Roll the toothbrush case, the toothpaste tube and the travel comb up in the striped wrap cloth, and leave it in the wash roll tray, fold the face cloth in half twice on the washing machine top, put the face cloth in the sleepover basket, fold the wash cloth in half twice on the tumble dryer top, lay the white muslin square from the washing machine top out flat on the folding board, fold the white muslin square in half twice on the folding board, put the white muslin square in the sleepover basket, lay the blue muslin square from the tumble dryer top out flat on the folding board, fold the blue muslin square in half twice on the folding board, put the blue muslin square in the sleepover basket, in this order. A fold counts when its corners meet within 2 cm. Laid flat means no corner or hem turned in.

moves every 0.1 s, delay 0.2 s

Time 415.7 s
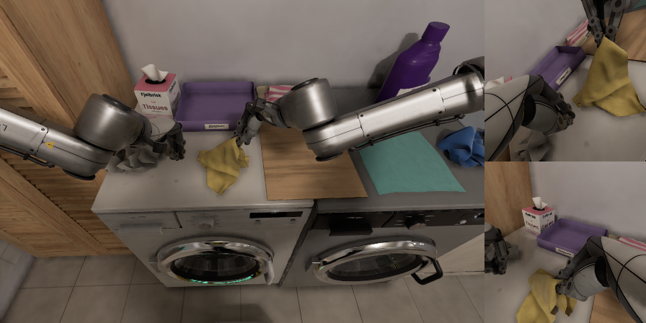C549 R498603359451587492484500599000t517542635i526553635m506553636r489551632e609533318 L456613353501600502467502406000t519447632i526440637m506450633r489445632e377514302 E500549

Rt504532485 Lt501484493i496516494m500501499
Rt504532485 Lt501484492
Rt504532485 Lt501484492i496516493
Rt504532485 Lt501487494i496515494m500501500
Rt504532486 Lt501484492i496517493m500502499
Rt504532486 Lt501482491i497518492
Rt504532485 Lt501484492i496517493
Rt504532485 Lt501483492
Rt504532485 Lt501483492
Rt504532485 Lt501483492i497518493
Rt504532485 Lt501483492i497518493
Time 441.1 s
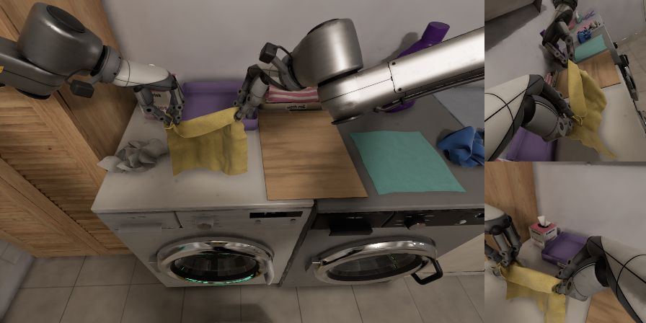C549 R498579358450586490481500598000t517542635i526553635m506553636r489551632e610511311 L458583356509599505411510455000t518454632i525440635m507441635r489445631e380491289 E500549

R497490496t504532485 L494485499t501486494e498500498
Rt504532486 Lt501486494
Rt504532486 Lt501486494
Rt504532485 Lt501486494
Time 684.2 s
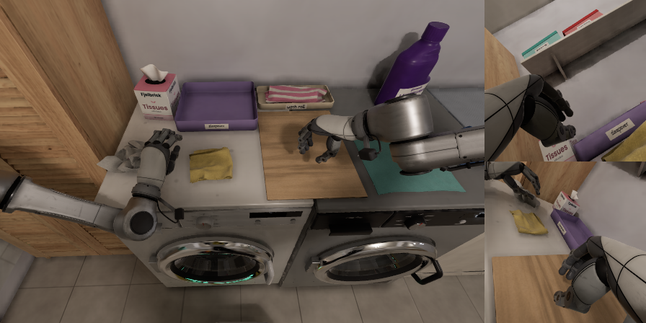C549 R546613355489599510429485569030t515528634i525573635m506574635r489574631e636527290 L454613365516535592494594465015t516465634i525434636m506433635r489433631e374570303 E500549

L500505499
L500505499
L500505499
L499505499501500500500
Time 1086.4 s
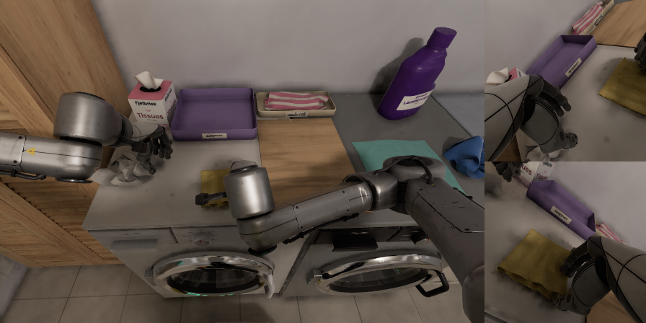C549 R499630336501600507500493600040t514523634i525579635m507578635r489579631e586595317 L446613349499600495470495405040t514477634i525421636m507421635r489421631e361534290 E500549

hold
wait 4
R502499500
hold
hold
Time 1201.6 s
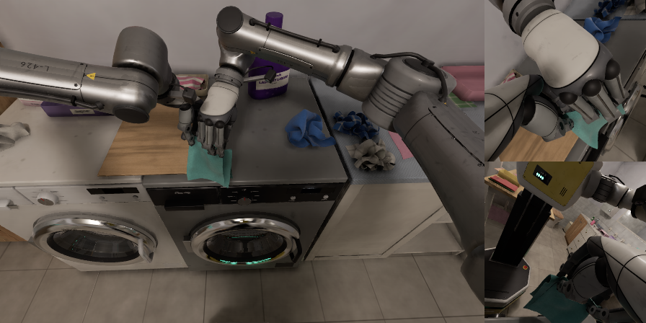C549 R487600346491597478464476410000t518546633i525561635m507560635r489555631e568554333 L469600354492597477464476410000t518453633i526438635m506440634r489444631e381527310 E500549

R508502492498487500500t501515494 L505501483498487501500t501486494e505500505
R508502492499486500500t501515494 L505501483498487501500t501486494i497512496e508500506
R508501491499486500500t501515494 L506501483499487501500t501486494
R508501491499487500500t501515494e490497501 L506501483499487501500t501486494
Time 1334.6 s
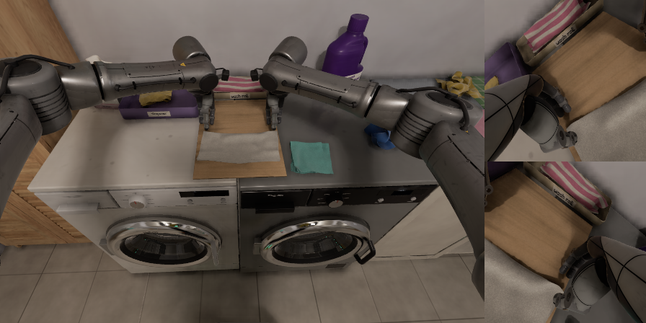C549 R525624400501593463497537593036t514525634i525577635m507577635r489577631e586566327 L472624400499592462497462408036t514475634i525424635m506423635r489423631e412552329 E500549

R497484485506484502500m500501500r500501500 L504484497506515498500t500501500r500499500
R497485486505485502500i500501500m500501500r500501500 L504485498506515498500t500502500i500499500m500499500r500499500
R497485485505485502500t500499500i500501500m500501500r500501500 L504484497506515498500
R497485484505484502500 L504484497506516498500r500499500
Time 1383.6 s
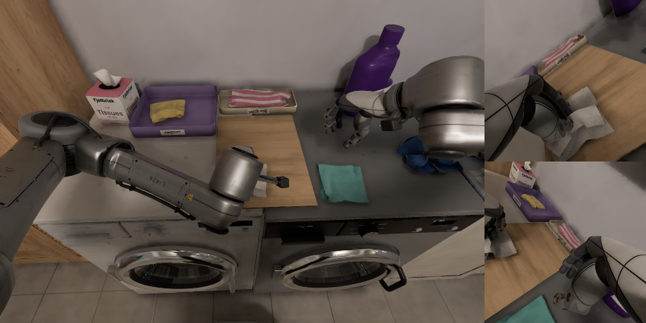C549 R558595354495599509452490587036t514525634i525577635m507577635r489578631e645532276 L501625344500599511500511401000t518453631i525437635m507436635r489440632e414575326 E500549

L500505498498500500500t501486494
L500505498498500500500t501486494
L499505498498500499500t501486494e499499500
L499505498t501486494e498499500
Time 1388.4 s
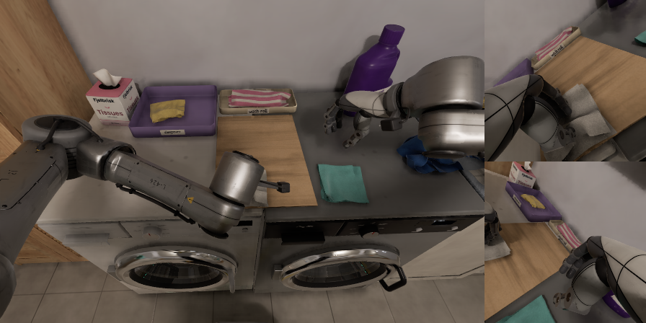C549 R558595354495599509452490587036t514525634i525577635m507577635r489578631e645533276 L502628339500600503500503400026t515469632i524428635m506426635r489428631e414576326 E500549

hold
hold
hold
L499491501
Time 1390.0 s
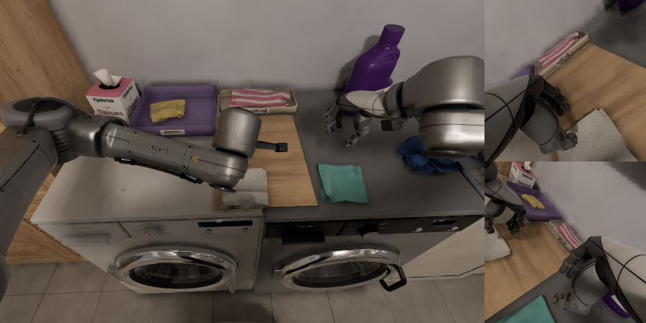C549 R558595354495599509452490587036t514525634i525577635m507577635r489578631e645532276 L501620355499600500500500400040t514477634i525422636m506421636r489421631e412568327 E500549

hold
L499500499t500499500i500501500m500501500r500501500
L499504500500500499500
L499509501t500498500i500502500m500502500r500502500
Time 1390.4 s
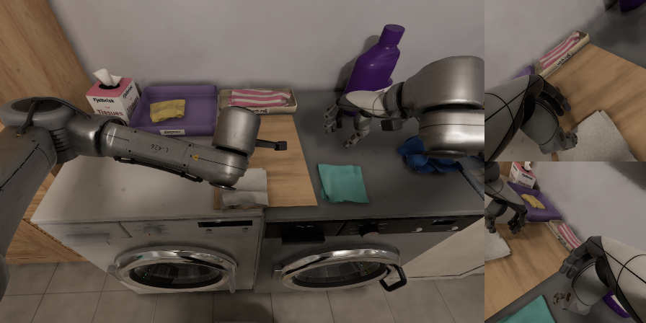C549 R558595354495599509452490587036t514525634i525577635m507577635r489578631e645532276 L501620356500600500500500400040t514477634i525422636m506421636r489421631e412568327 E500549

L499511502t500497500i500502500r500502500e500504499
L499511502t501492499i499504499m500502499
L499511501499499500500t499500500i500501500m500501500
L499511500t500501500m500501500
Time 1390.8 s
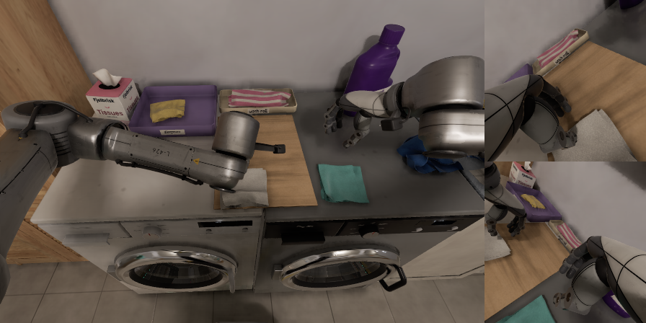C549 R558595354495599509452490587036t514525634i525577635m507577635r489578631e645532276 L501624357500600500500500400035t514474634i525424635m506423636r489423631e411570327 E500549

L499510500499500499500
L499510500499500499500
L499506500
hold
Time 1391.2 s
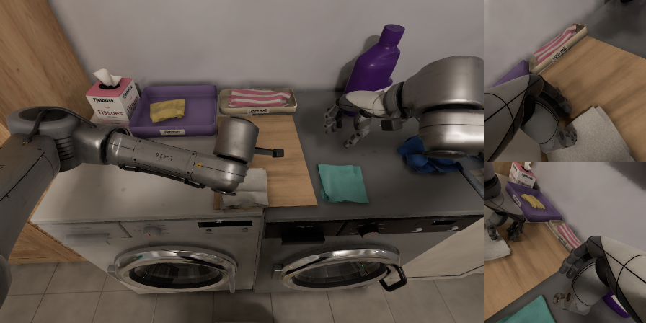C549 R558595354495599509452490587036t514525634i525577635m507577635r489578631e645532276 L501629357501600498501498400033t515474634i525424635m506424635r489423631e412572326 E500549

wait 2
L499500499
L499502499
L499504499
L499504499
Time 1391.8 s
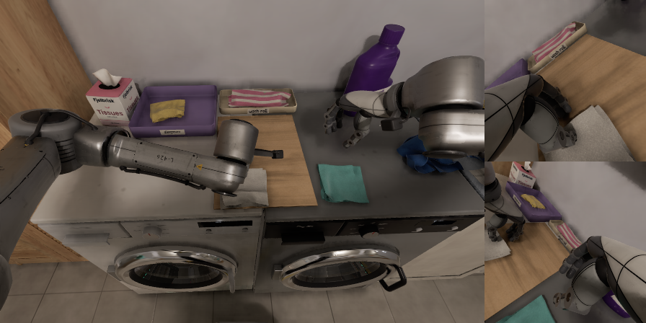C549 R558595354495599509452490587036t514525634i525577635m507577635r489578631e645532276 L501630357501600498501498400033t515474634i525424635m506424635r489423631e412574326 E500549

hold
hold
hold
L499503499t500500501
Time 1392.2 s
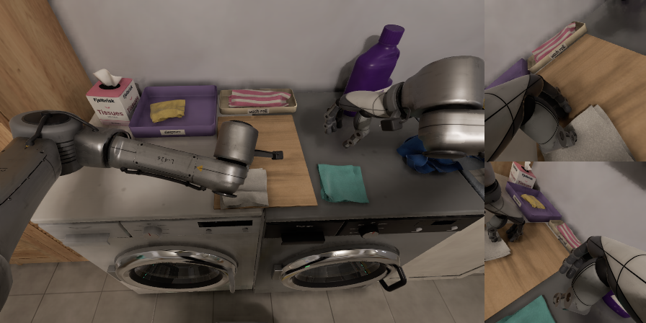C548 R559595354495599509452490587036t514525634i525577635m507577635r489578631e645533276 L501630358501600498501498400033t515474634i525425635m506424635r489423631e412574326 E500549

L499502498i500499500
hold
Lt500501500
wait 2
Lt500499500r500503500
L499502498t500495499i500502500m500501500r500506500
L499502497t501489498i499505499m500503499
L499502497t501482496i499510498m500505499
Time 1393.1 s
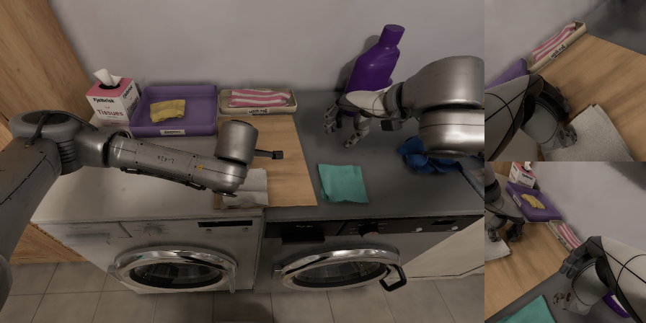C549 R558595354495599509452490587036t514525634i525577635m507577635r489578631e645532276 L501630357501600498501498400033t515474634i525424635m506424635r489424631e412574326 E500549

L499501497t501486496
L499501497t501486496i499509498m500505499r500502500
L499500496t500492498m500505499r500503500
L499501496t499493498i500505499m500505499r500504500
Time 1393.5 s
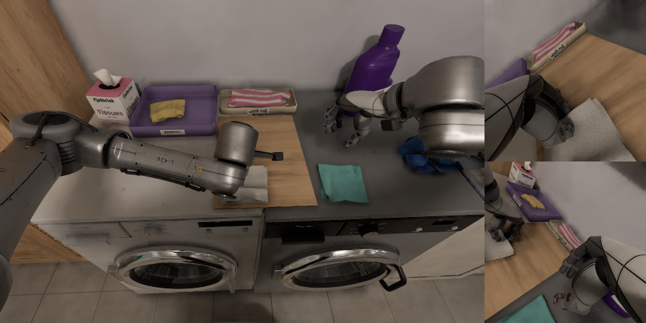C549 R558595354495599509452490587036t514525634i525577635m507577635r489578631e645532276 L501631357501600498501498400011t517458631i524433634m506429634r489429631e412574326 E500549

L499501497t499494498i500505499m500504500r500504500
L499501497t499495499
L499501497t499497499i500504499r500503500
Lt499500500i500503500
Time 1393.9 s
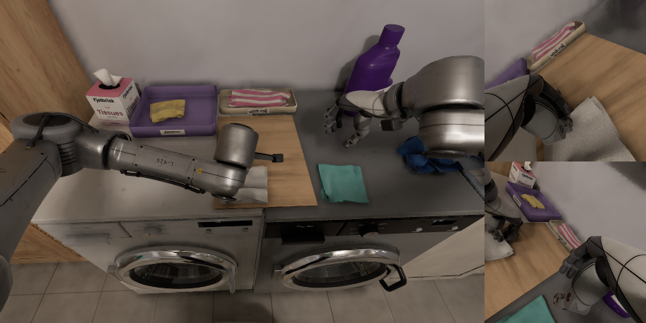C549 R558595354495599509452490587036t514525634i525577635m507577635r489578631e645532276 L501631356501600498501498400001t519452629i524436633m506434633r489433631e412575325 E500549

Lt498503501i500502500m500501500r500502500
Lt498505502i500500501m500500501
Lt498506503i500499501m500499501r500501500
Lt498506502i500498501r500501500
Lr500502500
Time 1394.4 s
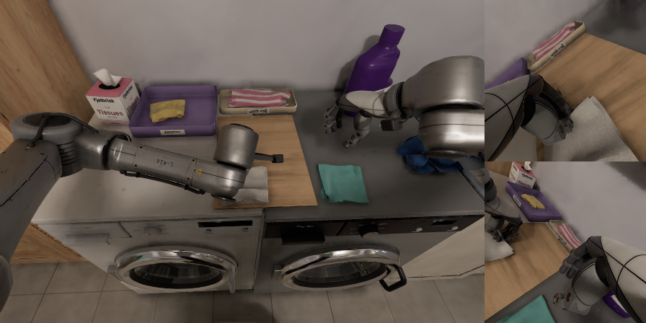C549 R558595354495599509452490587036t514525634i525577635m507577635r489578631e645532276 L501631355501600498501498400003t518455631i524437634m506435634r489437631e412575325 E500549

Lt499506502
hold
Lt499506502i501498501
hold
Lt499505502
L499502498
L499501497t499503501i500499500
Lt499498500i500502500m500502500
L499501497t500493498i499506498m500504499
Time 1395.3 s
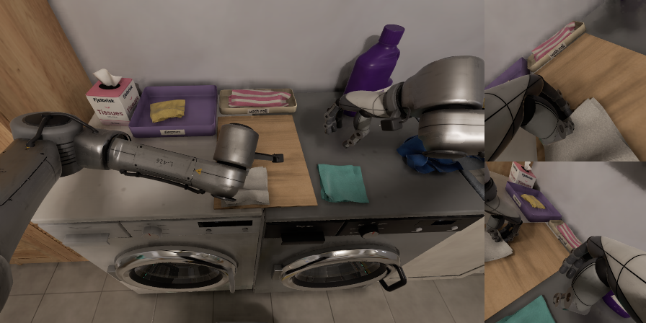C549 R558595354495599509452490587036t514525634i525577635m507577635r489578631e645532276 L501631355501600498501498400006t517457632i525435635m506434635r489439631e412575326 E500549

L499501497t501487495i499509497m500505498r500501500
L499501497t501487495i499508497m500505498
Lt500489496i499507498m500504499r500502500
Lt500491496m500503499
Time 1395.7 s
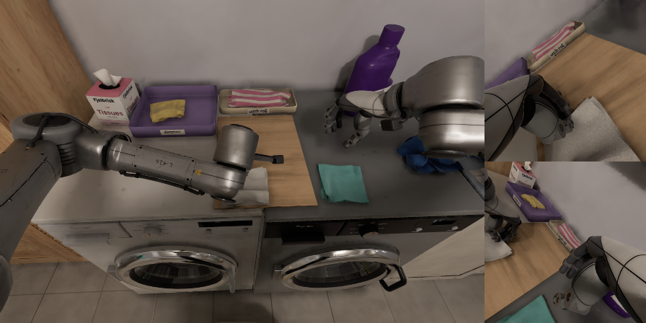C549 R558595354495599509452490587036t514525634i525577635m507577635r489578631e645532276 L501631355501600498501498400001t518454632i525438634m506437634r489439632e412575325 E500549

Lt500491497i499506498
Lt500493497m500503499
Lt500492497
Lt500489496i499508498m500504499
Lt501488496
Lt501488495i499508497
Lt501487495i499509497m499505499r500502500
Lt501487495
Lt501487495
Lt501487495
Lt501486495
L499499499t501486495
L499497499499500500500t501486495
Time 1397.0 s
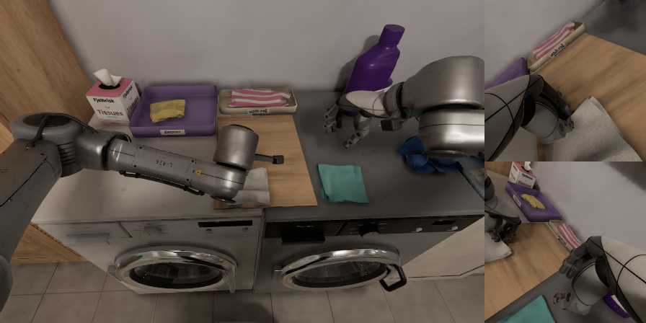C549 R558595354495599509452490587036t514525634i525577635m507577635r489578631e645532276 L501630354501600498501498400000t518455632i525439635m506439635r489441632e412575326 E500549

L499495500498500500500t501486495i498510497m500505498r500502499
L499493500498501500500t501486495
L500490500498501500500t501486494
L500490500497500500500t501485494i499511496m500506498
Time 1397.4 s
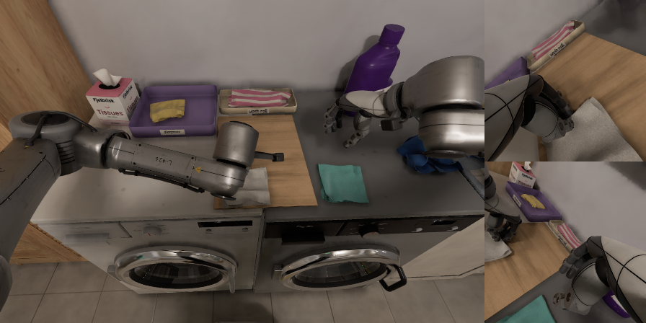C549 R558595354495599509452490587036t514525634i525577635m507577635r489578631e645532276 L501629354501600496501496400000t518454633i524439635m506439635r489442632e411574325 E500549

L500490500497500500500t501485494r500501500
L499491500497500501500t501485494
L499491500497500501500t501484494r500502500
L499491501497500500500t501484494
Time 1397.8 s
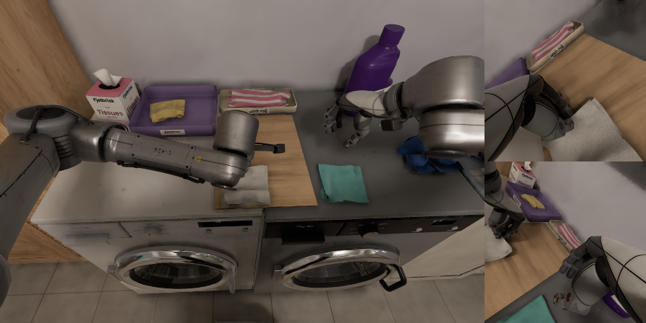C549 R558595354495599509452490587036t514525634i525577635m507577635r489578631e645532276 L501626354501600492500492400000t518455633i525439635m506439635r489443631e411572326 E500549

L499491501498500500500t501484494
L499494500t501484493
L499497499t501484493i498511496m500507497
Lt501484493
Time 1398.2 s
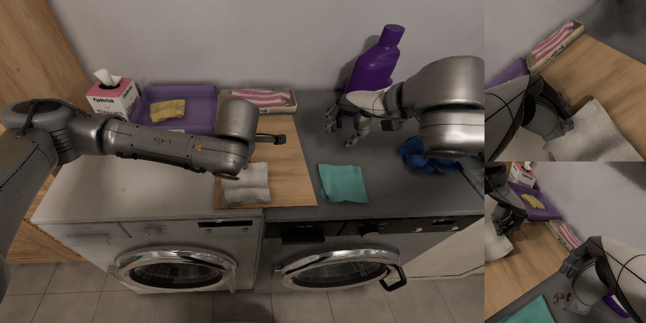C549 R558595354495599509452490587036t514525634i525577635m507577635r489578631e645532276 L501622355500599488500488401000t518454633i525439635m506439636r489444631e412569327 E500549

Lt501484494
L499498499t501484494
L499489497t501484494
L499479496499500499500t501483493
L499473495t501483493e498482503
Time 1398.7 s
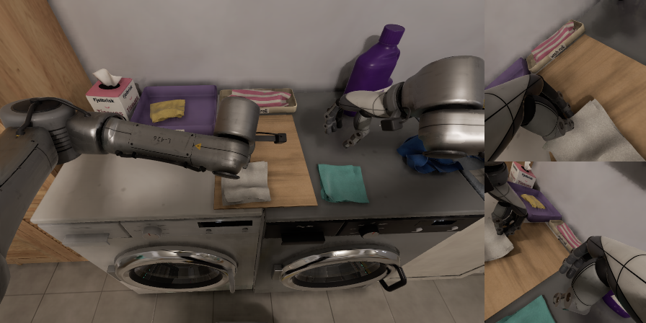C549 R558595354495599509452490587036t514525634i525577635m507577635r489578631e645532276 L501621355500599488500488401000t518455633i525439635m506439636r489444631e412568327 E500549

L497472495t501483493
L494474496t501483493
L491476497t501483493
L485479498500499500500t501483493
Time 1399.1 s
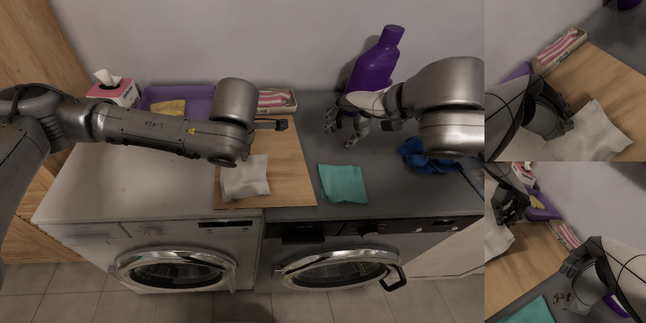C549 R558595354495599509452490587036t514525634i525577635m507577635r489578631e645533276 L500611353501599488500488401000t518455633i525439635m506439636r489444631e411562328 E500549

L479481499500498500500t501483493
L477482501500498500500t501483493
L478482501499498500500t501483493
L477486502499498500500t501483493
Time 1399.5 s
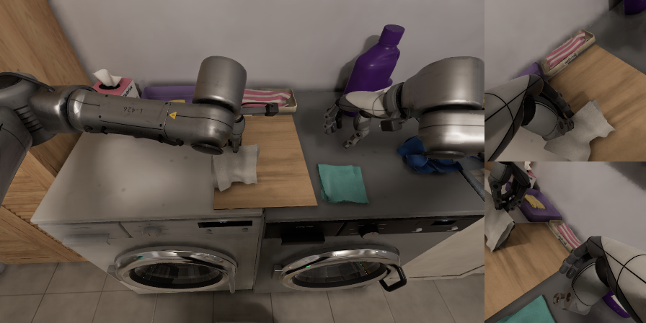C549 R558595354495599509452490587036t514525634i525577635m507577635r489578631e645533276 L494602353501599488502488401000t518455633i525439635m506439636r489444631e406557327 E500549

L475492503500498501500t501483493
L473496504t501483493
L472498504500498500500t501483493e475494487
L471499504t501483493
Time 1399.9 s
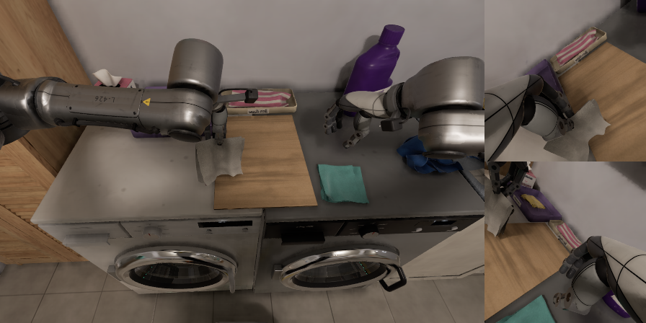C549 R559595354495599509452490587036t514525634i525577635m507577635r489578631e645533276 L484598354501599487505487401000t518455633i525439635m506439636r489444631e397554324 E500549

L472499504500498500500t501483493
L473500504t501483493
L473500504500498500500t501483493
L473499504500498500500t501483493
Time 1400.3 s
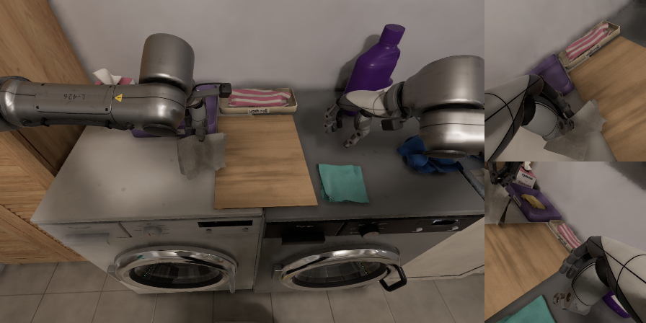C549 R559595354495599509452490587036t514525634i525577635m507577635r489578631e645532276 L473597357502599487507487401000t518455633i525439635m506439636r489444631e387551318 E500549

L473499504500498500500t501483493
L472499504t501483493
L472499504500498500500t501483493
L472500504t501483493
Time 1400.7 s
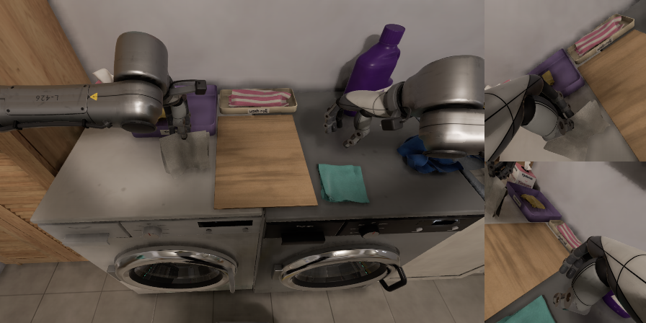C549 R559595354495599509452490587036t514525634i525577635m507577635r489578631e645532276 L462597359502599487509487401000t518455633i525439635m506439636r489444631e379551312 E500549

L472499504500498500500t501483493
L472500503500498501500t501483493
L472500503501498501500t501483493e486494485
L472499504501498500500t501483493
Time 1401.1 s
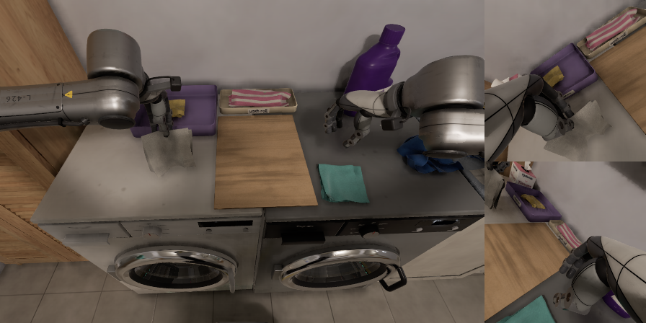C549 R559595354495599509452490587036t514525634i525577635m507577635r489578631e645532276 L450597361502599487512487402000t518455633i525439635m506439636r489444631e371549304 E500549

L474499504t501483493
L483500502500499500500t501483493
L493499501t501483493
Lt501483493
